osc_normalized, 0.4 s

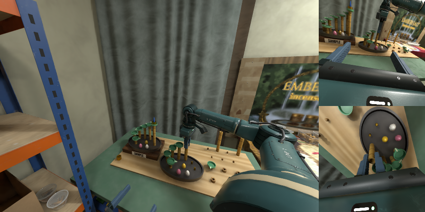R 406 -492 133, 0 0 -100, -26 96 0, 17. L 344 -157 111, 33 -94 7, -94 -34 0, 110. Base. Head -38 18. Camera 103 -57 531, 75 -58 -31, -61 -79 0

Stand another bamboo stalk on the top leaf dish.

[0.001, 0.002, -0.040, 0.000, 0.000, 0.000, 0.74, 0.000, 0.000, 0.000, 0.000, 0.000, 0.000, -1.00, 0.000, 0.000, 0.000, 0.000, 0.000]
